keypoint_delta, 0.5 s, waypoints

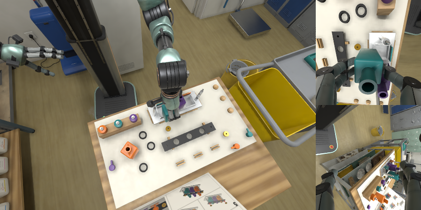R -400 496 376, 74 65 17, 64 -76 11, 126, tips 0 -75 146, 12 74 147, -12 74 147. L 74 548 207, 9 99 -4, -34 7 94, 44, tips 0 30 145, 12 -30 146, -12 -30 146. Base. Camera 692, 5 92 38, 100 -5 0

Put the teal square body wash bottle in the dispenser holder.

R500500500500500500501500500t500500500i500500500m500500500 L477503535504499486497501515t500474491i500522494m500521494 B500500500
